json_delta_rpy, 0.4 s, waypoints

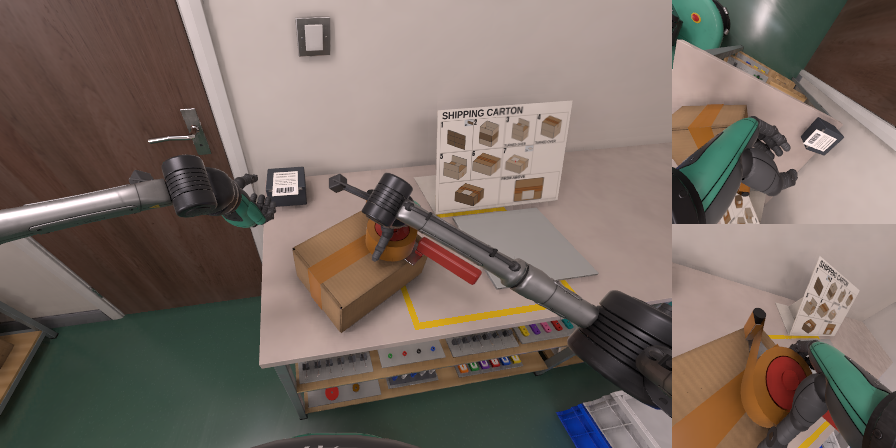R 500 -124 966, 3 -2 -100, 83 -56 3, 96, tips 15 -30 113, 21 113 120, 4 102 125, -12 100 122, -28 102 103. L 543 170 1060, 96 -20 -21, 20 -4 98, 28, tips 15 -25 124, 21 -68 125, 4 -68 126, -12 -69 122, -28 -71 109. Base. Head 0 45. Camera 92 0 1429, 69 0 -72, 0 -100 0

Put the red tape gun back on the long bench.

{"right": {"position": {"x": -0.2, "y": 0.3, "z": 0.0}, "grip": 0.95, "thumb": {"thumb_x": 2.0, "thumb_y": 41.1, "thumb_z": 13.4}, "index": {"index_x": -1.2, "index_y": -28.0, "index_z": 7.1}, "middle": {"middle_x": -0.2, "middle_y": -20.8, "middle_z": 0.4}, "ring": {"ring_x": -0.2, "ring_y": 2.2, "ring_z": 0.0}, "little": {"little_x": 0.0, "little_y": -1.0, "little_z": 1.0}}, "left": {"position": {"x": -0.1, "y": 0.1, "z": 0.0}, "grip": 0.29, "thumb": {"thumb_x": -0.2, "thumb_y": 0.0, "thumb_z": -0.1}, "index": {"index_x": -0.1, "index_y": -0.4, "index_z": 0.3}, "middle": {"middle_x": 0.0, "middle_y": -0.4, "middle_z": -0.4}, "ring": {"ring_x": 0.0, "ring_y": -0.1, "ring_z": -0.4}, "little": {"little_x": 0.1, "little_y": 0.1, "little_z": 0.0}}, "base": {"forward": 0.0, "left": 0.1, "turn_left": 0.0}}
